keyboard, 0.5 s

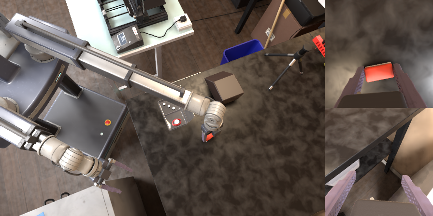R -165 885 -36, 60 74 -31, -45 0 -89, 80. L 205 941 150, 11 97 -21, -88 0 -47, 49. Camera 962, -1 96 29, 100 1 0

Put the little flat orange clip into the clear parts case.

L> d11 r27 w11 k15 l8 x6
